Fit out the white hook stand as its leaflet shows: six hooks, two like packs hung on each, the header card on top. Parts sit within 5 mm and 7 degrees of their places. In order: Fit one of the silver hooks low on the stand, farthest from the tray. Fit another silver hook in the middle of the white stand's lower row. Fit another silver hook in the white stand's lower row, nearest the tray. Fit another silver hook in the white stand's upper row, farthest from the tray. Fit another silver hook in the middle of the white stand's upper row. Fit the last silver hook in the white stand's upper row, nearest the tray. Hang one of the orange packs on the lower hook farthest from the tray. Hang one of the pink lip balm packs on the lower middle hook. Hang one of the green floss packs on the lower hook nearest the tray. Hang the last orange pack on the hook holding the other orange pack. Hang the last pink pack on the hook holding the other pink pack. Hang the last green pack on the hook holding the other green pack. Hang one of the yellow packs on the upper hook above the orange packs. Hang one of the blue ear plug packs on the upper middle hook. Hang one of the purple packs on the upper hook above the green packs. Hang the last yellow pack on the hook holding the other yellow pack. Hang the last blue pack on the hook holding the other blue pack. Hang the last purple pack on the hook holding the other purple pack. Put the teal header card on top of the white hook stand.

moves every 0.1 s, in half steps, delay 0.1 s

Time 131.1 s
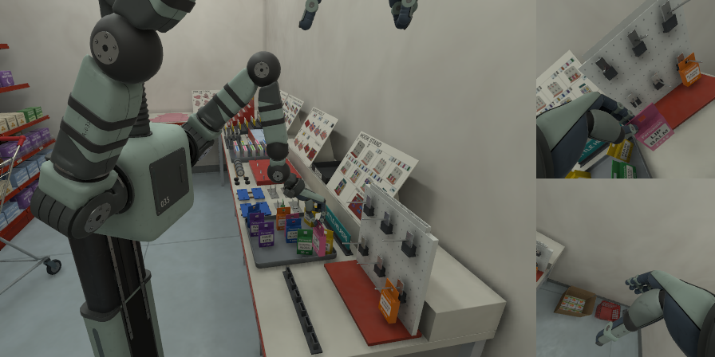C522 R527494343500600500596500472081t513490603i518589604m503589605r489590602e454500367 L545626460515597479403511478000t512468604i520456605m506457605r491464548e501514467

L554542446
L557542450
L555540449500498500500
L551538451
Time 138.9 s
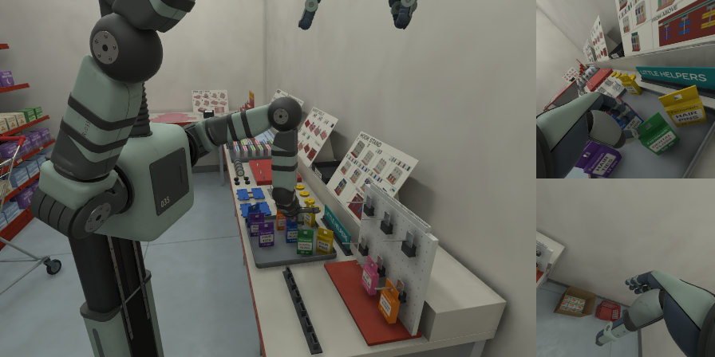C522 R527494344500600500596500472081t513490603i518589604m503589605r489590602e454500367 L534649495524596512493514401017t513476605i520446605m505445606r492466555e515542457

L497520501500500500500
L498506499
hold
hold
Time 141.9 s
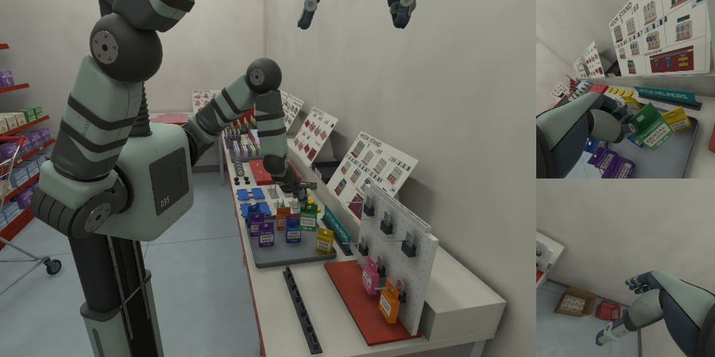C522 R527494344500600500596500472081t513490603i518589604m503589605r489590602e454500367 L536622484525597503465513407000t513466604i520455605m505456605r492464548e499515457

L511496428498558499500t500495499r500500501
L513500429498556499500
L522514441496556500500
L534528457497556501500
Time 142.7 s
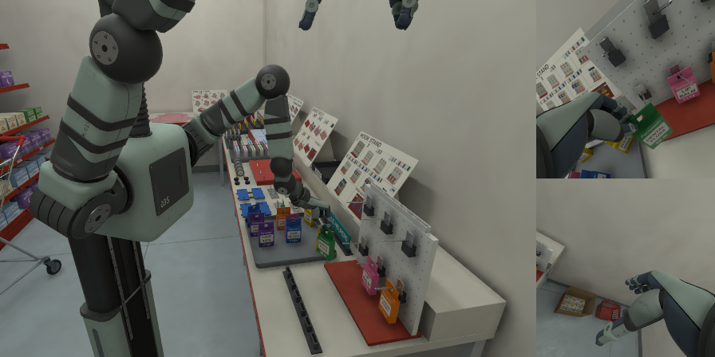C522 R527494344500600500596500472081t513490603i518589604m503589605r489590602e454500367 L552634466519597482408510461000t513466604i520454605m506456605r491464549e509523473

L547542511498536499500
L534528506498526499500
L516514500498514499500
hold
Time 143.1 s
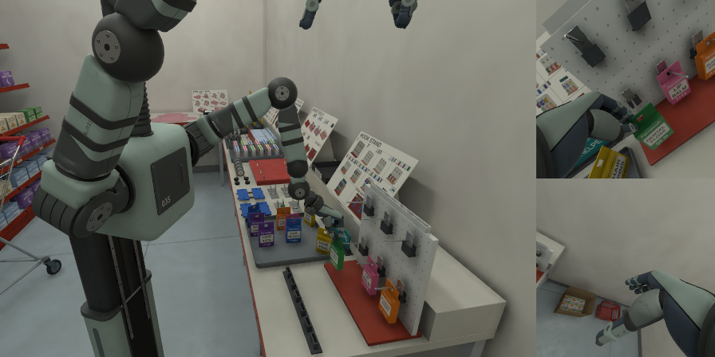C522 R527493344500600500596500472081t513490603i518589604m503589605r489590602e454500368 L560641467515596478403511480000t513466604i520454605m506456605r491464549e513530483

hold
hold
hold
hold
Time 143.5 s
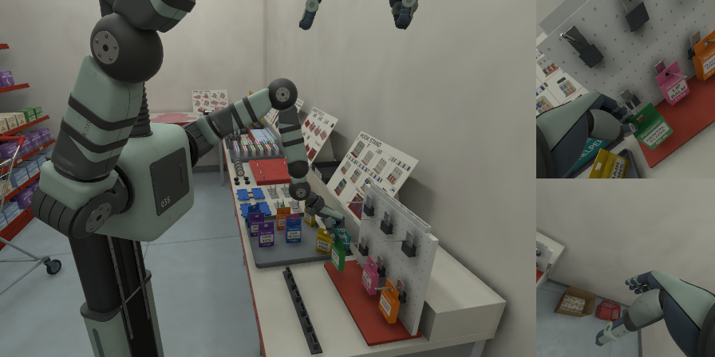C522 R527494344500600500596500472081t513490603i518589604m503589605r489590602e454500368 L560641467515596478403511480000t513466604i520454605m506456605r491464549e513530483

hold
L496498500
hold
hold
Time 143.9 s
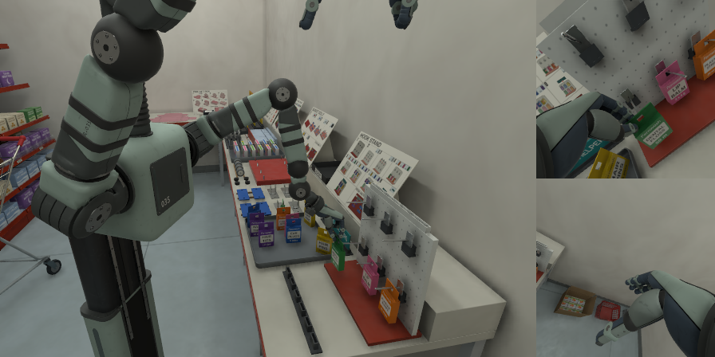C522 R527493344500600500596500472081t513490603i518589604m503589605r489590602e454500368 L560641467515596478403511480000t513466604i520454605m506456605r491464549e513530483

hold
L503502499504504493500
L509504501508508486500
L523506504506506485500
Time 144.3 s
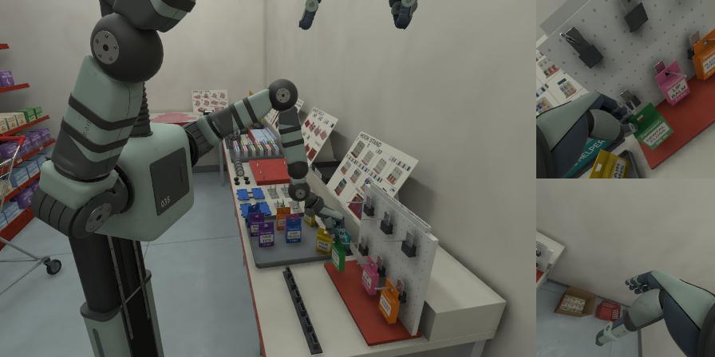C522 R527493344500600500596500472081t513490603i518589604m503589605r489590602e454500368 L561642467519596480403516483000t513466604i520454605m506456605r491464549e514531483

L536506505503504490500
L549506507503502495500
L554506510
L543506509
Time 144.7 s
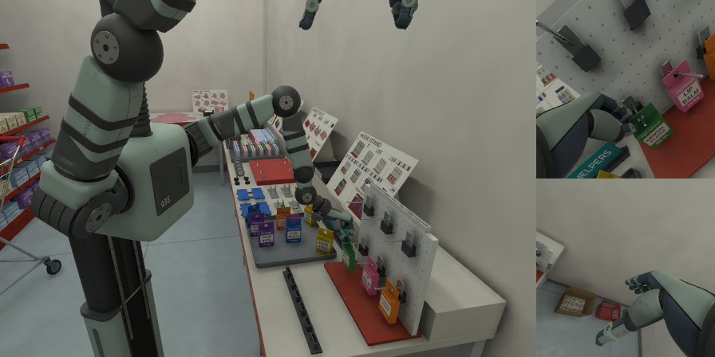C522 R527494344500600500596500472081t513490603i518589604m503589605r489590602e454500368 L571643469523596482403521485000t513466604i520454605m506456605r491464549e516536482

L528508507
L512504503
hold
hold
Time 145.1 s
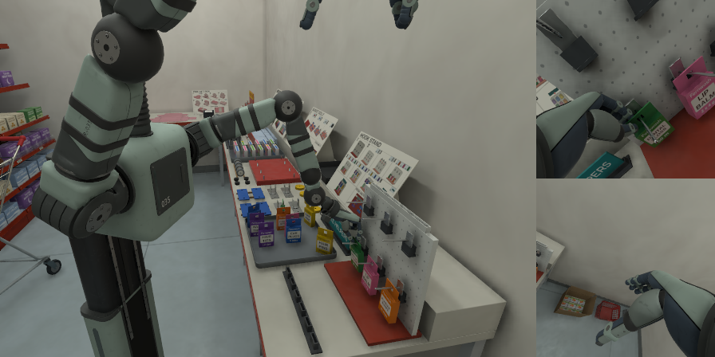C522 R527493344500600500596500472081t513490603i518589604m503589605r489590602e454500368 L575645470523596482403521485000t512466604i520455605m506455606r491464549e516538482

hold
hold
hold
L498498499
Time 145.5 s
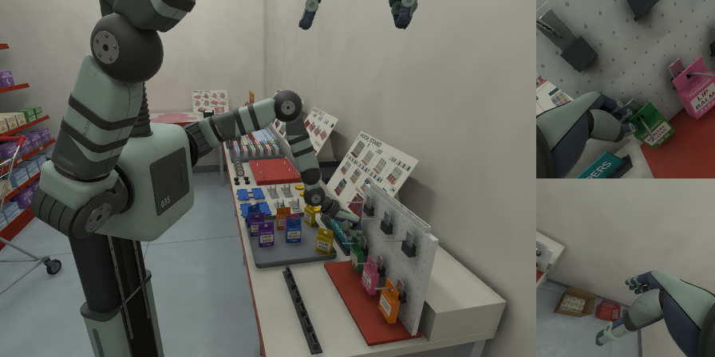C522 R527493344500600500596500472081t513490603i518589604m503589605r489590602e454500368 L575645470523596482403521485000t513466604i520455605m506455606r491464549e516538482

L499498497i500501500m499503498
hold
hold
hold
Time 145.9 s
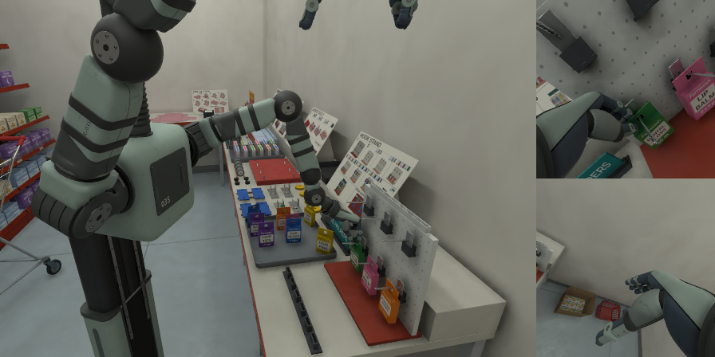C522 R527493344500600500596500472081t513490603i518589604m503589605r489590602e454500368 L575644470523596482403521485000t513466604i520454605m505456605r491464549e516538482

Lt500501500i500499500m501499500
Lt501501500
Li500499500m501499500
Lt501501500i500499500m500498500
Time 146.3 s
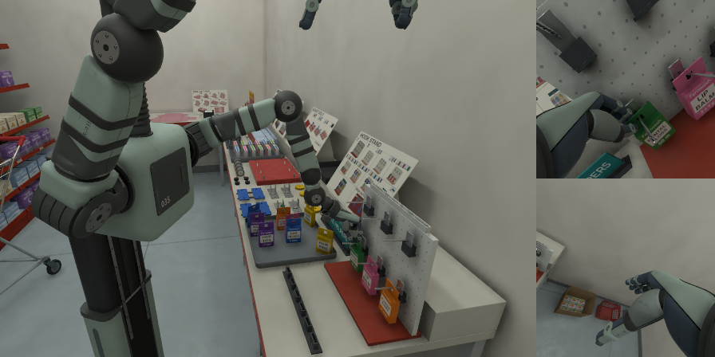C522 R527493344500600500596500472081t513490603i518589604m503589605r489590602e454500368 L575645470523596482403521485001t513467605i520453605m506454605r491464549e516538482

Li500499500r500501500
Li500499500
Lt499501500i500499500m500498500
Lt499502500i500499500
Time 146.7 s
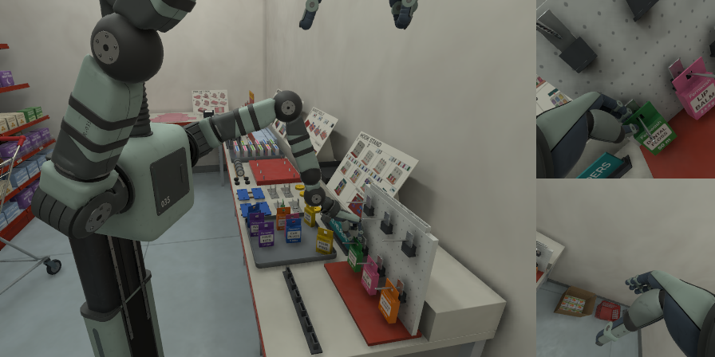C522 R527493344500600500596500472081t513490603i518589604m503589605r489590602e454500368 L575645470523596482403521485004t513468605i520452605m506452605r492465549e516538482

Li500499500
Lt499502500i500499500m500498500
Lt499502500i500499500
Lt499502500i500499500
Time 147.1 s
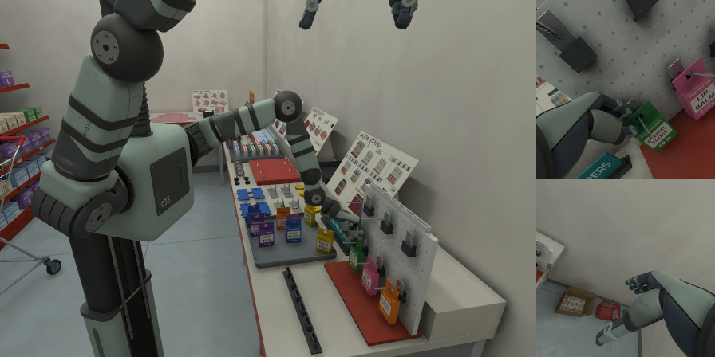C522 R527493344500600500596500472081t513490603i518589604m503589605r489590602e454500368 L575645470523596482403521485008t512471605i520451605m506450605r492465549e516538482

Lt499503500i500499500m500499500
Lm500499500
Lt499503500m500498500
Li500499500
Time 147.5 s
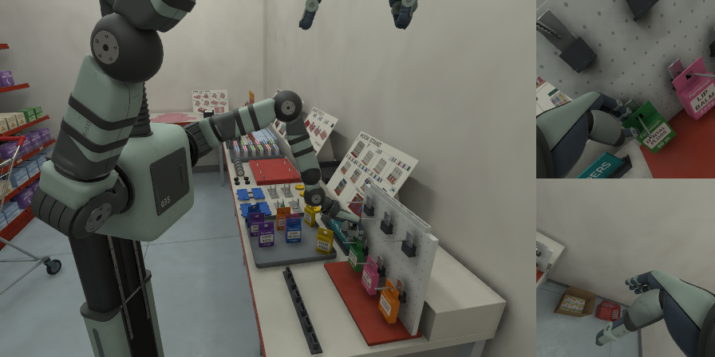C522 R527493344500600500596500472081t513490603i518589604m503589605r489590602e454500368 L575645470523596482403521485011t511474605i520451605m506449605r492465549e516538482

hold
L497496501m500499500
L497486501t500499500m500501500
L498476499m500499500
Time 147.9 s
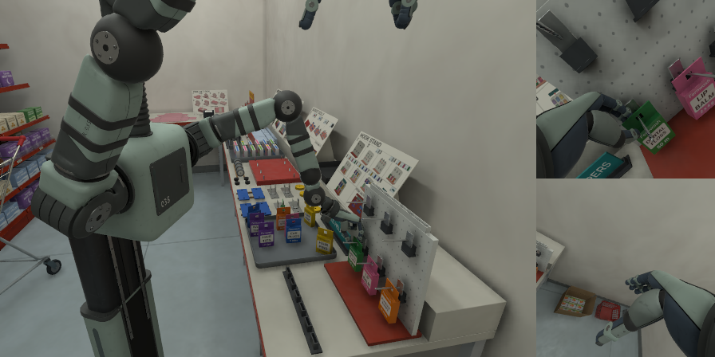C522 R527494344500600500596500472081t513490603i518589604m503589605r489590602e454500368 L575644470523596482403521485012t511475605i520451605m506449605r492465549e516537482

L496464500m500499500
L483460497
L455464495
L424474496t501500500i500499500r500501502
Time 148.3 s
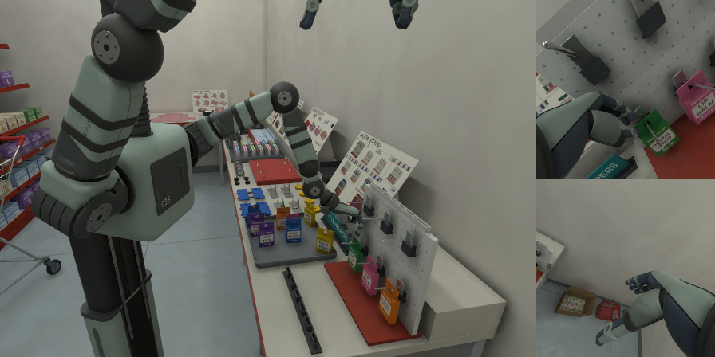C522 R527493344500600500596500472081t513490603i518589604m503589605r489590602e454500368 L571636469523596482403521485012t511474605i520450605m506448605r492465549e513530483

L401482503i500498500r500501504
L396492516500506500500r500501505
L406498536499518502500t501499500r500500504
L421500554498528503500
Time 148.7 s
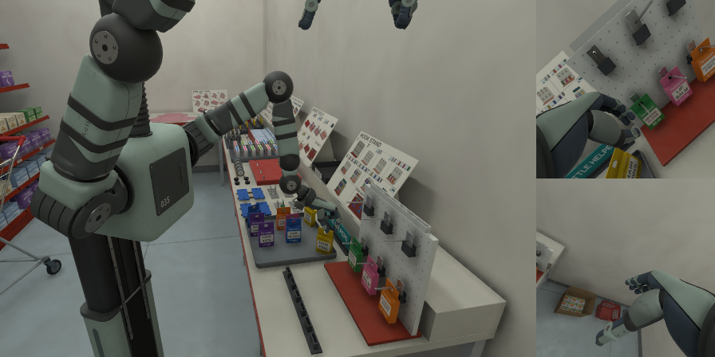C522 R527494343500600500596500472081t513490603i518589604m503589605r489590602e454500368 L551634472522596481402520491013t512474605i520448605m506448605r492466554e509525490

L445500572499540502500
L465500586497552501500r500500501
L472502592497558501500
L471502594500560500500
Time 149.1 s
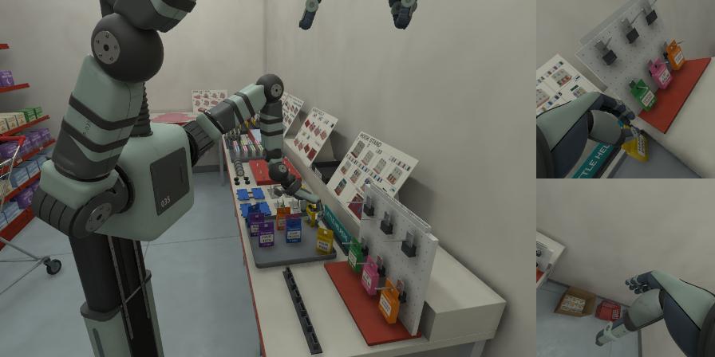C522 R527493345500600500596500472081t513490603i518589604m503589605r489590602e454500367 L541635490512596474405518524012t513473605i520448605m506448605r492466555e502530513

L470502593500560500500
L470502593501558503500
L469504595501558503500
L469506595501558503500
